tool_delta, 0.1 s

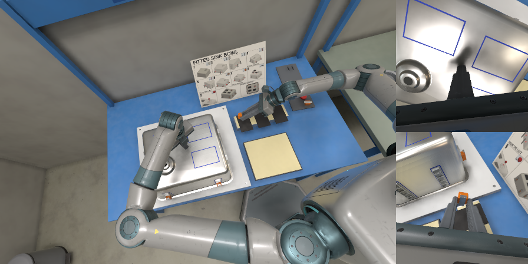R 123 913 472, -72 68 -8, 17 29 94, 23. L -174 832 289, 0 100 0, 73 0 68, 0. Base. Camera 1018, -12 91 39, 99 13 0

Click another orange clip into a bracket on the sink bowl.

R515462529506497464477 L499501519500499500500 B500500500
